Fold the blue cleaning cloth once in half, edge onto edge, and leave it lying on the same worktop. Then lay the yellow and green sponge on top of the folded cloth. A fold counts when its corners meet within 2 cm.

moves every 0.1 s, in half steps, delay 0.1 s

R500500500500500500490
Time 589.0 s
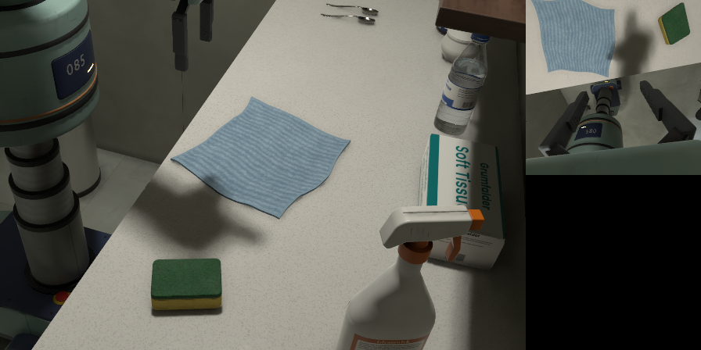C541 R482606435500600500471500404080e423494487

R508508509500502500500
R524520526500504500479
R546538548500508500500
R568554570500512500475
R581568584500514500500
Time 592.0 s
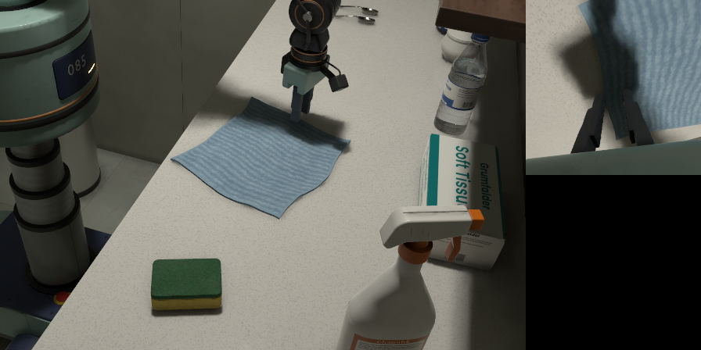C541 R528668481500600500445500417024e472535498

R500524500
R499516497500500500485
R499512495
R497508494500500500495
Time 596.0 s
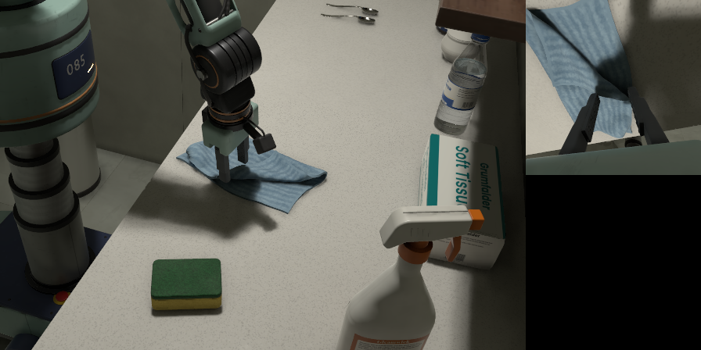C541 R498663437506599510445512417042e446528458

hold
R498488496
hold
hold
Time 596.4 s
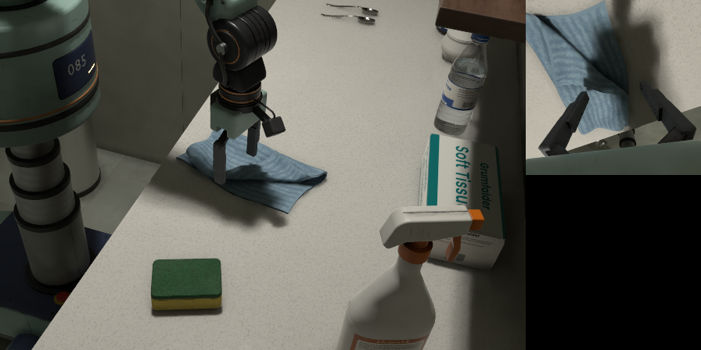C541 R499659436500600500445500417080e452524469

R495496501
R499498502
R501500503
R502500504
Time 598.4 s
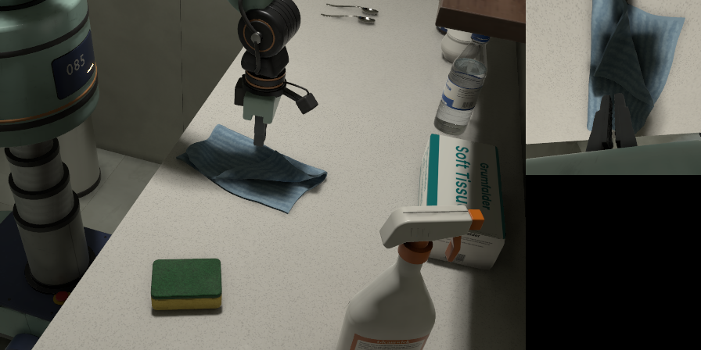C541 R509661450500600500484500401001e456526474

R534536554500450500500
R523542541500458500500
R512540528500470500500
R503532515
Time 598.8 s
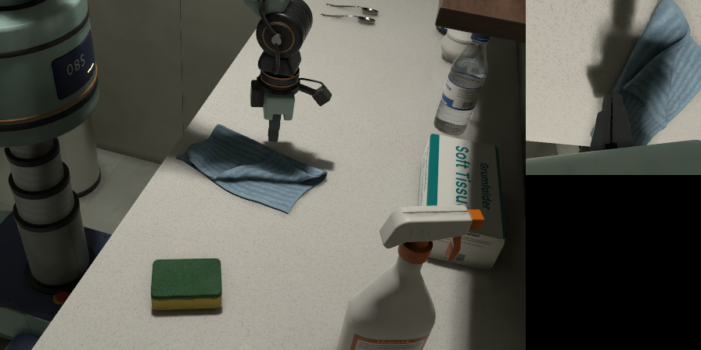C541 R515666458499600500509500400000e460530475

R502522501
R504512481
R505508464
R506504450
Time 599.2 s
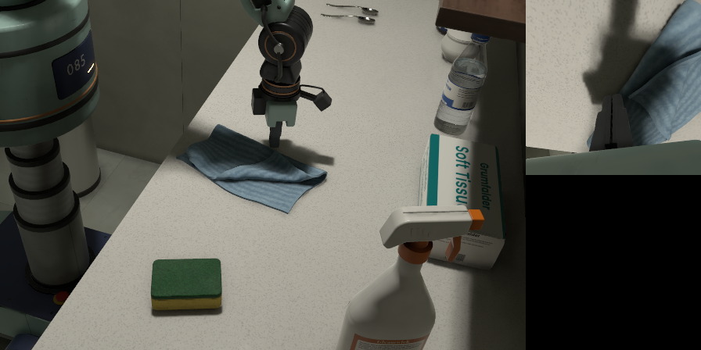C541 R516670457499600500514500401000e462534474

R507504444
R506506441
R505506436
R506506425
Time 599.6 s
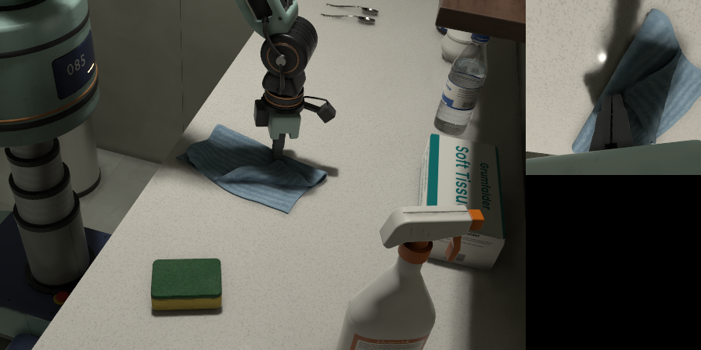C541 R517670450499600500514500401000e461536471

R509502417
R511498414
R510496411
R512494412
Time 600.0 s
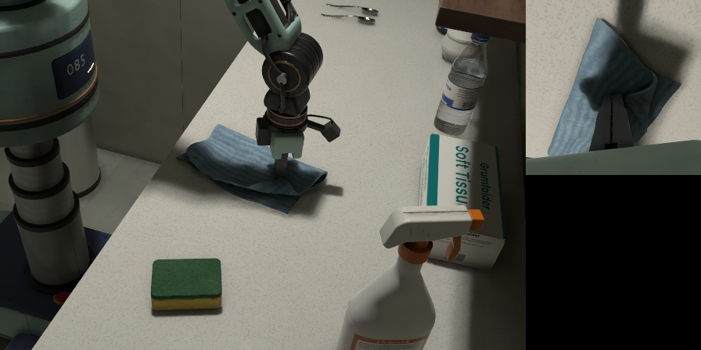C541 R518671438499600500513500401000e460541465

R515496414
R514494416
R514486420
R512476431
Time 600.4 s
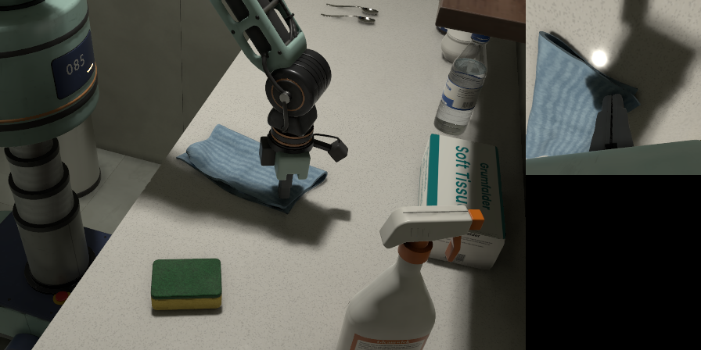C541 R519670425499600500513500401000e458546459

R509456448
R503434463
R501430475
R501448487
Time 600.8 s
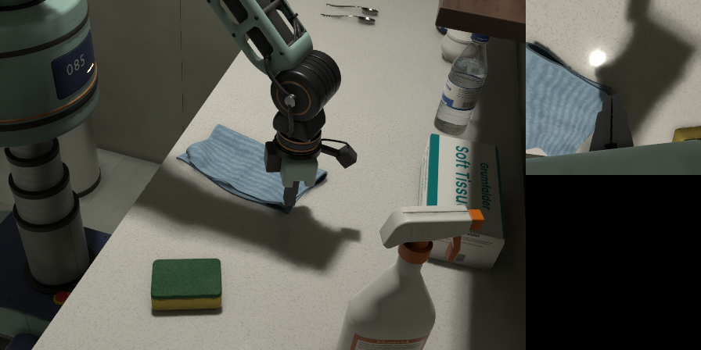C541 R521663417500600500514500401000e456547456

hold
hold
hold
hold
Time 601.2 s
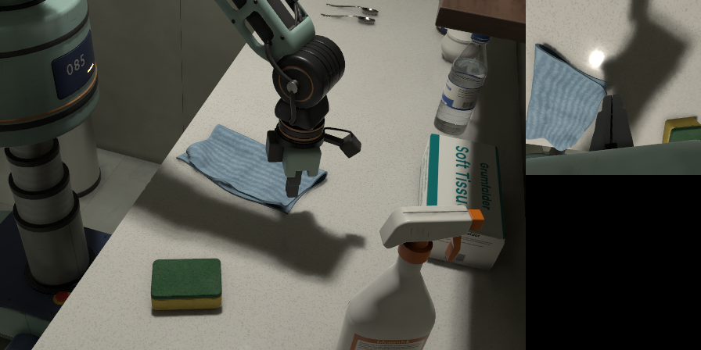C541 R521659416500600500514500401000e455545456

hold
R500498500
hold
R498496499
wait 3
R488498514498494496510
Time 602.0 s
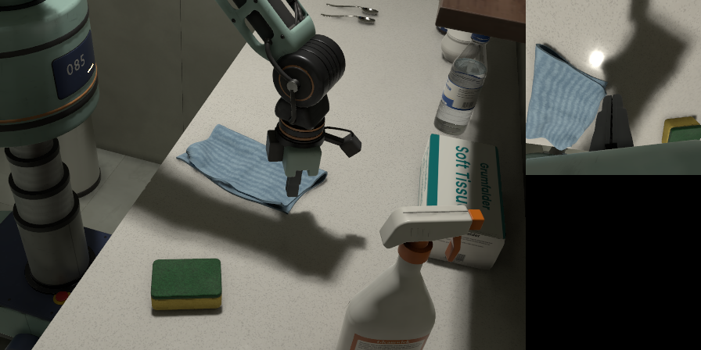C541 R521659416500600500514500401000e455545456

R472496528497486494512
R453494549497474494500
R435492564498462496519
R427492574498454499500
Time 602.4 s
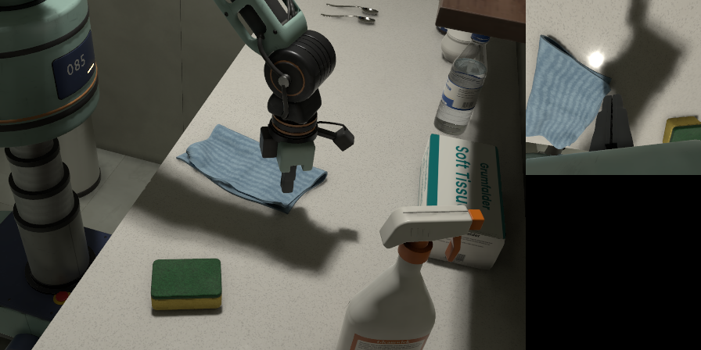C541 R518659419502600499519499402000e453540456

R422492580497452501516
R419490580499450502500
R419490580499450502505
R419492580499450502500
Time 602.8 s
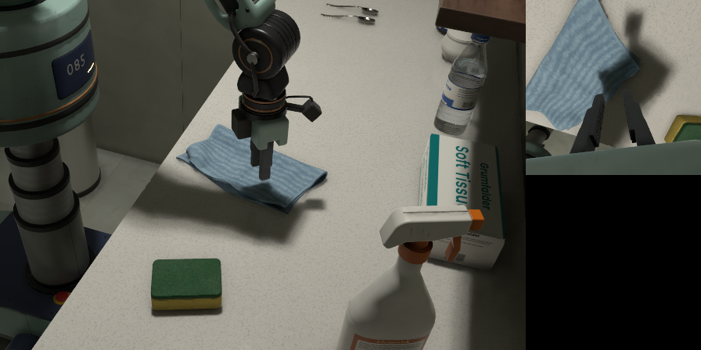C541 R507658430503600498541497409025e447529459

R416492581499450502500
R414494582499450502500
R415496580500450500500
R424506576500450500500
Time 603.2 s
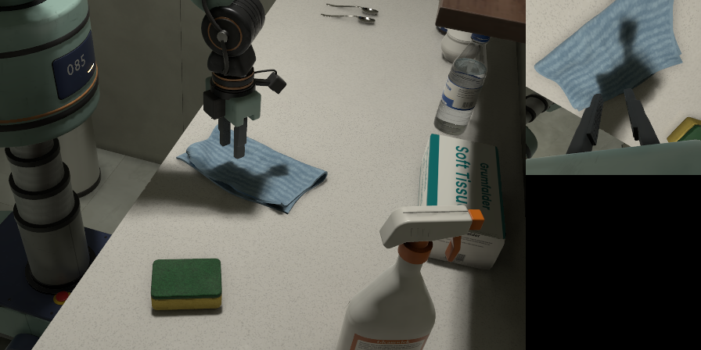C541 R495657441502600498563497422030e442520462

R435516569500454500500
R448524553499464502500
R462526538499476502500
R476520521
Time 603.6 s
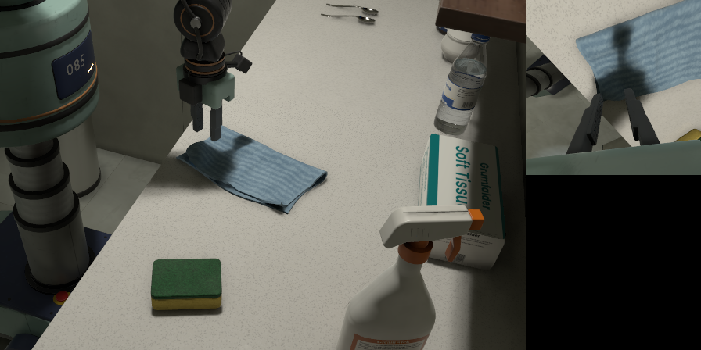C541 R485658452503600498580497440030e439515465

R488512509502494501500
R492506502
hold
hold
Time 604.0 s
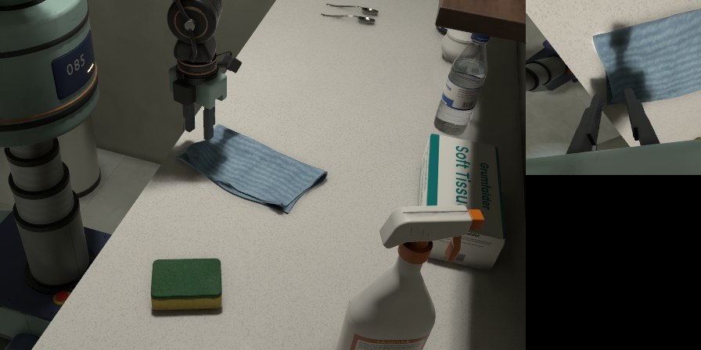C541 R482661455502600498583497445030e440516466

R500500500
hold
R500498500
R503510499500500500503
R505532499502500504500
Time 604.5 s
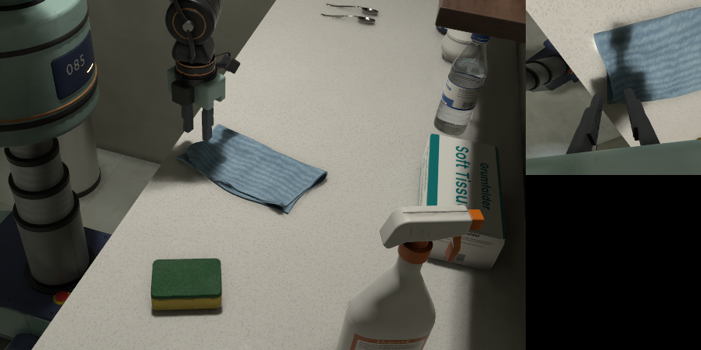C541 R482661455502600499583497445030e439516465

R505546499
R505548499
R504536498501500503496
R500524500
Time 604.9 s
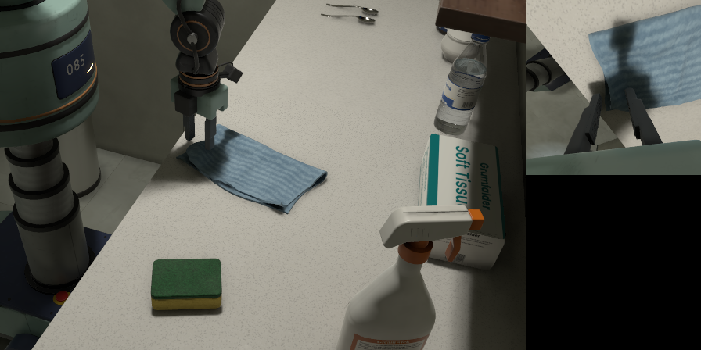C541 R483667454501600500583500445033e444522463

R501514498500500500486
R504510498500500500500
R506506497500500500494
R507506495
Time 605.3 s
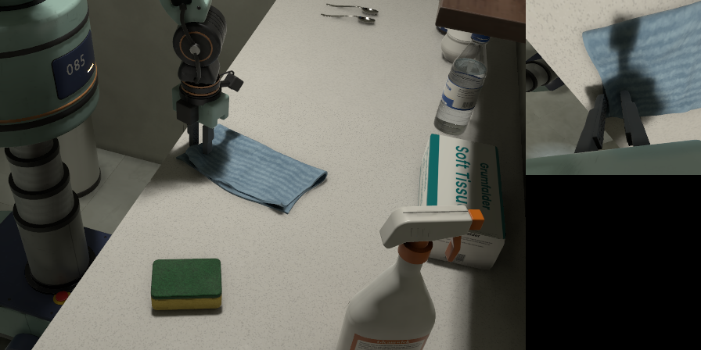C541 R483670454500600500583500445019e445523463

R510506494500500500493
R508506493500500500495
R508506493500500500495
R508506493
